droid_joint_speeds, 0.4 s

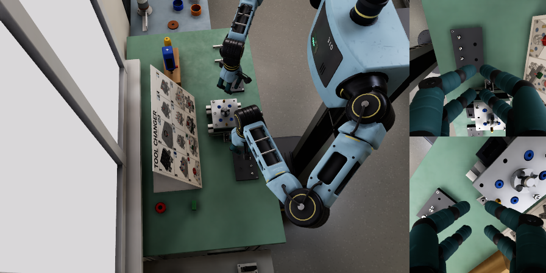R joints 40 47 -75 116 51 -82 22, 349 -141 981, 1 4 -100, 71 70 3, 17, tips 19 -17 131, 19 17 132, -19 16 131, -19 -16 131. L joints 56 50 -85 124 -120 85 71, 340 147 1033, 0 0 -100, 100 -7 0, 3, tips 19 10 131, 19 -10 131, -19 -9 131, -19 10 131. Torso joints 919. Base. Camera 482 577 2106, -1 -41 -91, -100 8 -2

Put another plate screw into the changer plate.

[-0.27, 0.41, -0.06, 0.13, -0.17, 0.33, 0.03, 0.84, 0.000, 0.000, 0.000, 0.000, 0.000, 0.000, 0.000, 0.000, 0.000, 0.000, 0.000, 0.000, 0.00, 0.00, 0.00, -0.01, 0.00, 0.00, 0.00, 0.97, 0.000, 0.000, 0.000, 0.000, 0.000, 0.000, 0.000, 0.000, 0.000, 0.000, 0.000, 0.000, 0.000, 0.000, 0.000, 0.000]
